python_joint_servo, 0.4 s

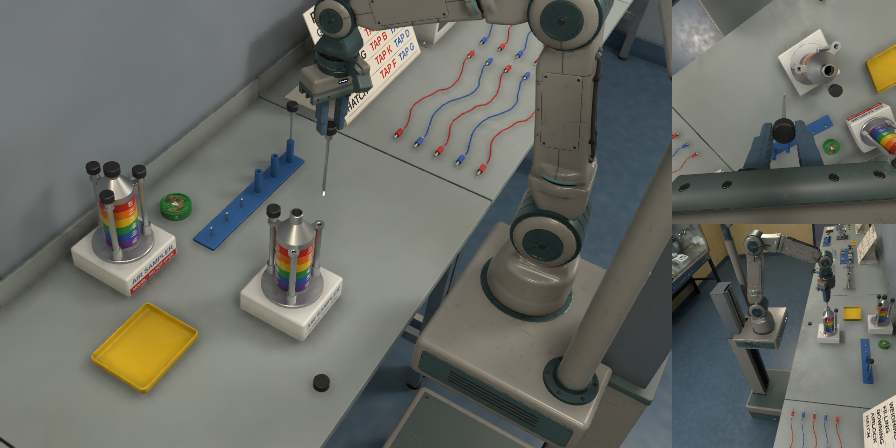R joints -7 6 -2 110 0 64 -149, 469 36 394, 0 0 -100, 44 90 0, 25. Torso joints 614. Base. Camera -51 996 1249, 32 -63 -71, -85 -52 8
arm.servo_j([-0.125, 0.110, -0.041, 1.917, 0.008, 1.113, -2.606])
arm.gripper.move(0.025)
torso.move(0.614)
base.move(0.000, 0.000, 0.000)

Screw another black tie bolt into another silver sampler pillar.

arm.servo_j([-0.169, 0.077, 0.014, 1.956, 0.000, 1.108, -2.714])
arm.gripper.move(0.000)
